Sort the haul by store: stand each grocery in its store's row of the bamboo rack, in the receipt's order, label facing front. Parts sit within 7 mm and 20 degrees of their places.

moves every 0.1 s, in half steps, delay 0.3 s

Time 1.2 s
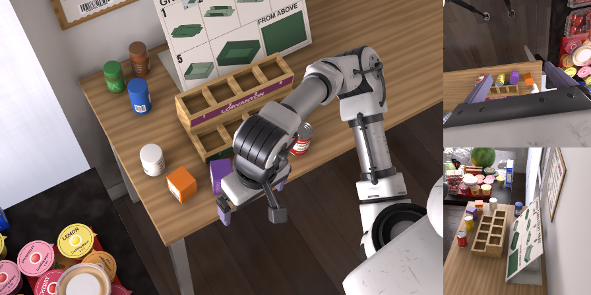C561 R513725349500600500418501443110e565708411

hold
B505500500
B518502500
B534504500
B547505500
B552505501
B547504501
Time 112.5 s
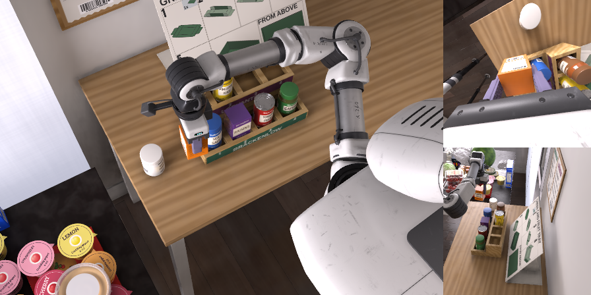C561 R484759404500600500468500595054e566719437

R533482542500540500500
R533484542500540500500
R533486544500540500500
R533488544500538500500
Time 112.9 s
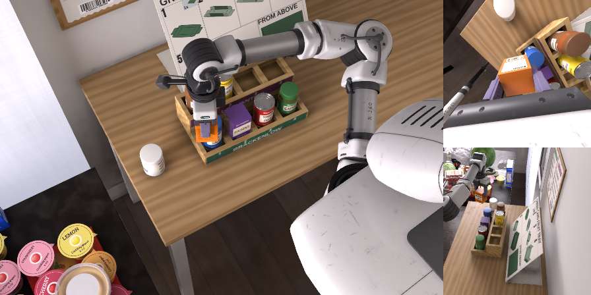C561 R491757413500600499496500600054e577717435

R533488544500538500500
R532490548500540498500
R533494554500540498500
R534498561500538500500
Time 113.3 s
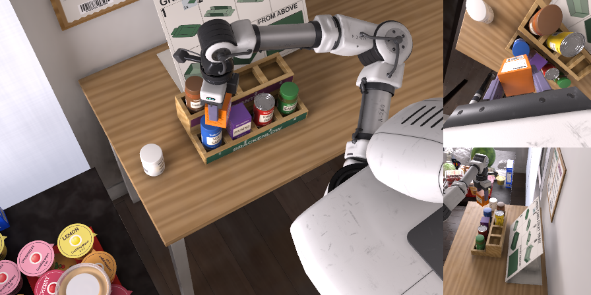C561 R498754422499600499524501597054e586715433

R533500567500538500500
R533500570500538500500
R530500572502538500500
R530500572502538500500
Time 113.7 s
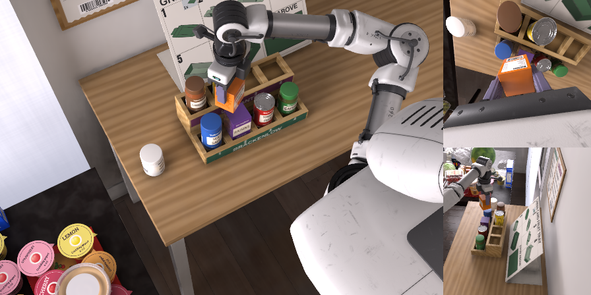C561 R505752433500600499550501586054e593714430

R532498572500538500500e513502496
R533500570500538500500e511504498
R530504564500534500500
R525516547502526498500
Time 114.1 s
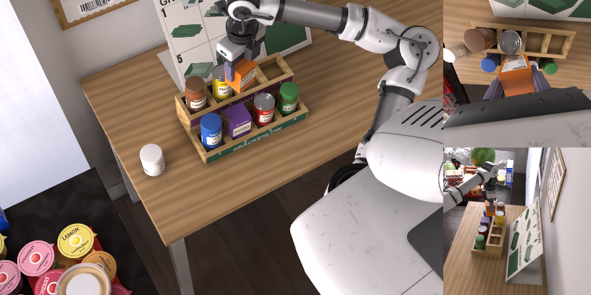C561 R512752448499600500572501570054e598713428

R515528531502518498500
R508538515
R503544507
R500548502
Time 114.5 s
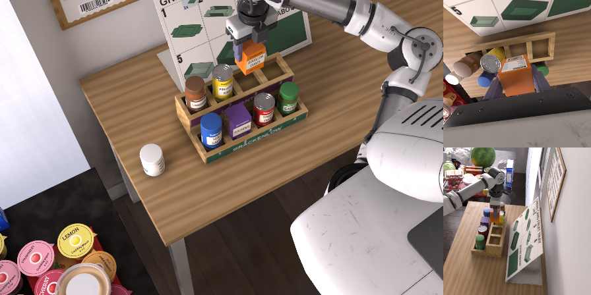C561 R518754460499600500586501551054e600714428

R496550501
R496546499
R498538500
R500524500
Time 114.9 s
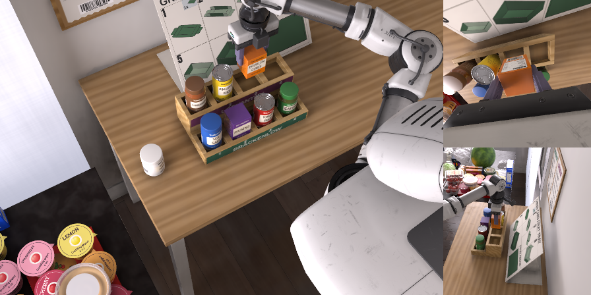C561 R519763463500600500588500547054e601718429

R500512500
hold
hold
hold
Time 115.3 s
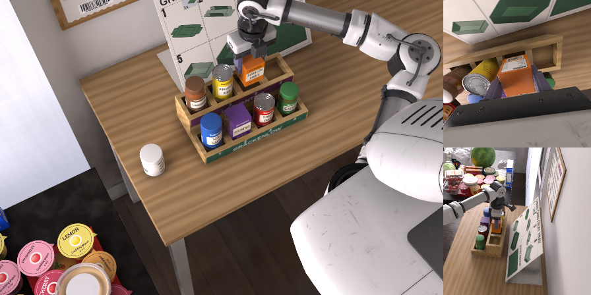C561 R518771463500600500588500548054e602722430

hold
R498500500
R498504498
R498506498
R498508498
R498510498
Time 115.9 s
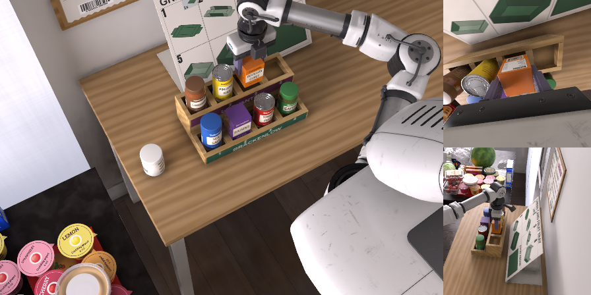C561 R518771463500600500588500547054e602722430

R500512498
R500512500
R500512500
R500512500
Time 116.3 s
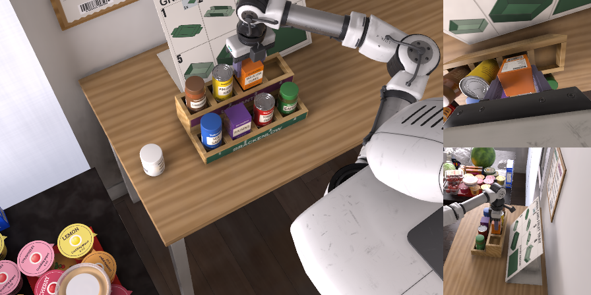C561 R518773462500600500588500547054e602723430

R500512500
R500510498
R500510498
R500510500
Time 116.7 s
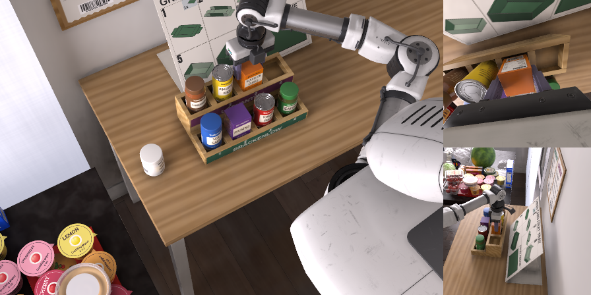C561 R518776462500600500588500547054e602724430

R500512502
R498512500
R498508500
R500500500
